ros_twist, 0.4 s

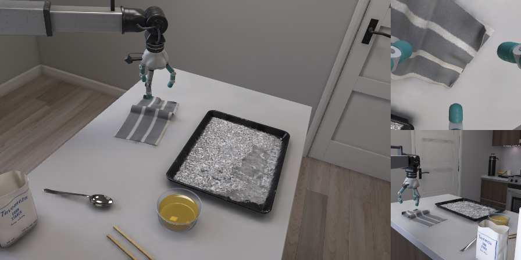R 687 495 996, -2 10 -99, -15 98 11, 97, tips 0 -58 147, 48 28 146, -48 28 146. Camera 1154 -498 1612, -23 78 -59, 93 36 11

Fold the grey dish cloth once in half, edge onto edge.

twist: {linear: {x: 0.000, y: 0.000, z: 0.000}, angular: {x: 0.00, y: 0.00, z: 0.00}}
gripper: {position: 0.067}
thumb: {thumb_x: 0.000, thumb_y: 0.024, thumb_z: 0.000}
index: {index_x: -0.030, index_y: -0.017, index_z: 0.000}
middle: {middle_x: 0.030, middle_y: -0.018, middle_z: 0.000}
